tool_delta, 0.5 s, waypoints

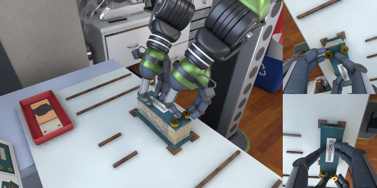R 26 351 450, 0 100 0, 69 0 72, 20, tips 0 -19 145, 12 18 146, -12 18 146. L 103 347 380, 1 100 1, -98 1 -20, 22, tips 0 20 146, 12 -19 147, -12 -19 147. Base. Camera 446, -2 60 80, 100 3 0

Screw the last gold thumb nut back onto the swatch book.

R500500503500500500502t500500500i500503501m500500500 L500500500500501500478t500490498i500507499m500509499 B500500500
